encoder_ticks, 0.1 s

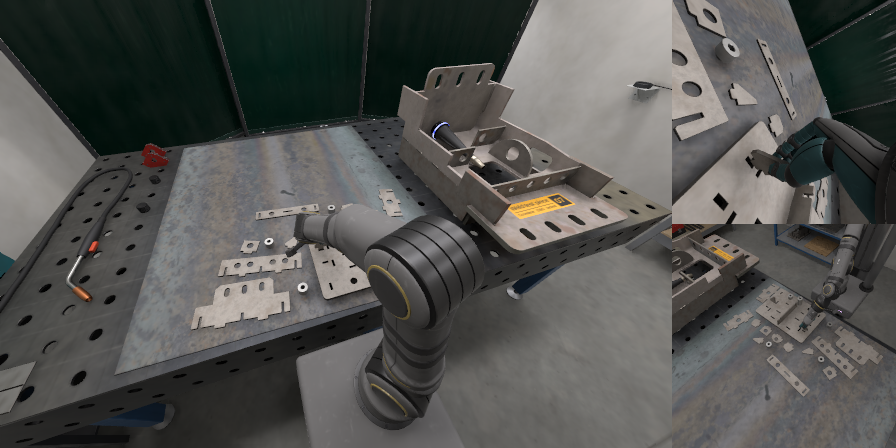R joints -35 4 -18 127 -57 28 57, 460 44 77, 0 -31 -95, 100 0 0, 1, tips 13 31 104, 18 44 106, 3 45 105. Torso joints 505. Base. Camera 16 135 628, 65 -21 -73, -30 -95 0
1652,2089,1841,3494,1400,2369,2702,1,13,31,104,18,44,106,3,45,105,505,0,0,2048

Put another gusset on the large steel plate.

1654,2082,1842,3490,1414,2376,2685,0,15,43,100,17,35,102,3,42,104,505,0,0,2048
